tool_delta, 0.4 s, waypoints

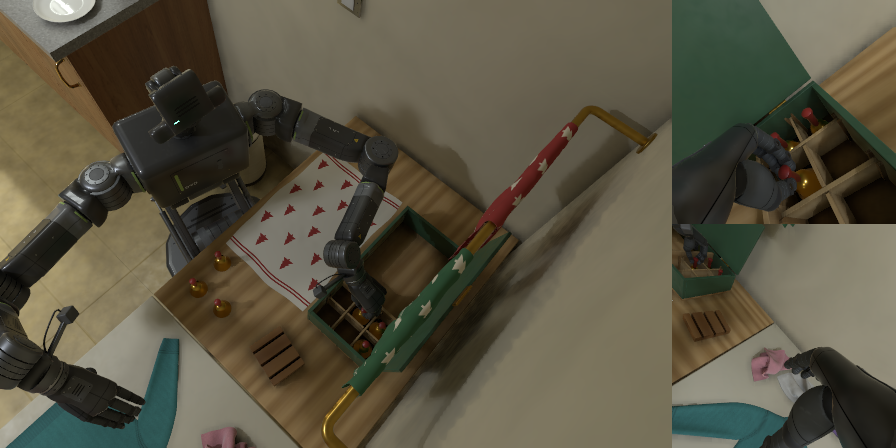R -382 990 69, 0 100 0, 90 0 -44, 96, tips 15 -12 123, 21 106 124, 4 106 125, -13 107 122, -28 104 102. L 158 1209 297, 4 100 -3, -74 5 67, 3, tips 15 -37 124, 23 -58 126, 6 -52 125, -10 -43 56, -22 -41 51. Base. Camera 2052, 6 91 41, 100 -7 0

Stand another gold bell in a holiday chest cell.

R500500500500500500500t500500500i500500500m500500500r500500500l500500500 L500500500500500500506t500503500i500498500m500497500r500500500l501501501 B500500500
